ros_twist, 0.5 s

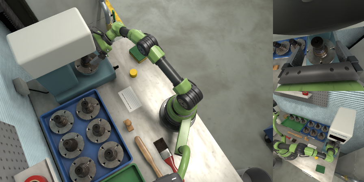R 477 -117 193, 63 64 -44, 71 -70 0, 94. Camera 130 309 1032, 9 -34 -93, -96 -27 0

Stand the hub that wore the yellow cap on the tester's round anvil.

twist: {linear: {x: -0.092, y: -0.094, z: 0.016}, angular: {x: 0.00, y: 0.00, z: 0.00}}
gripper: {position: 0.094}
